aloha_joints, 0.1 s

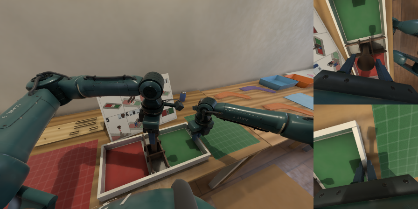R joints 82 31 -97 93 -97 79 -147, 476 -118 36, 0 0 -100, 50 -87 0, 10. L joints 91 32 -85 118 93 -95 1, 363 79 167, 1 0 -100, -100 -8 -1, 58. Torso joints 346. Base. Camera 114 17 507, 78 16 -61, 20 -98 0
[1.592, 0.557, -1.478, 2.065, 1.630, -1.655, 0.019, 0.53, 1.435, 0.539, -1.691, 1.615, -1.698, 1.387, -2.571, 0.09, 0.346, 0.000, 0.000, 0.000]

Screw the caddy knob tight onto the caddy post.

[1.587, 0.562, -1.480, 2.071, 1.621, -1.647, 0.502, 0.53, 1.433, 0.537, -1.694, 1.615, -1.702, 1.385, -2.569, 0.00, 0.348, 0.000, 0.000, 0.000]
